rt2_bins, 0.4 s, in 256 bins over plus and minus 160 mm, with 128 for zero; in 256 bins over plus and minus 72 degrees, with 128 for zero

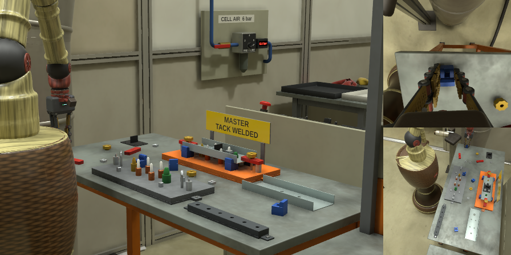R 317 524 21, 1 0 -100, 96 28 0, 28. Base. Camera -264 -1592 530, 45 87 -20, 89 -46 0

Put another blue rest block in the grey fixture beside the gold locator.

0 128 129 147 128 128 128 217 128 128 128
